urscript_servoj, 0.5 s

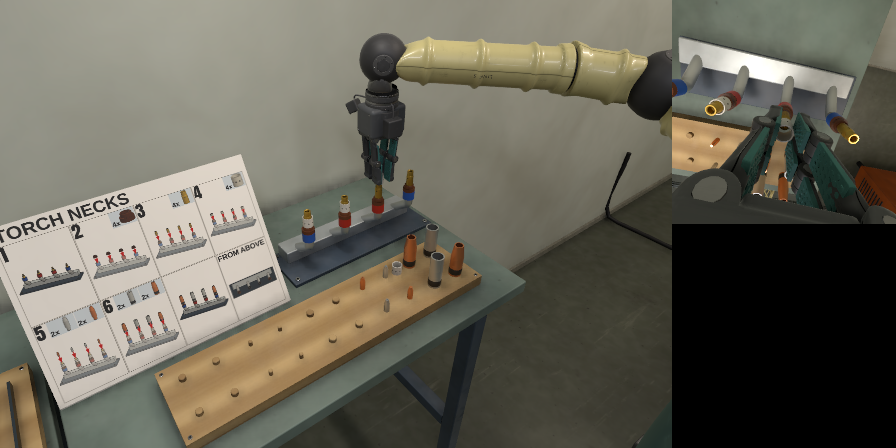R joints 105 26 85 83 103 93 -125, 830 -40 161, 0 0 -100, 3 -100 0, 17. Torso joints 559. Camera 108 443 643, 72 -38 -58, -48 -88 -2
servoj([1.8242, 0.4616, 1.4807, 1.4553, 1.7954, 1.6218, -2.1843])
rq_move(217)
set_torso([0.559])

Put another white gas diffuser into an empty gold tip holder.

servoj([1.8035, 0.4662, 1.4667, 1.4697, 1.7797, 1.5946, -2.1781])
rq_move(233)
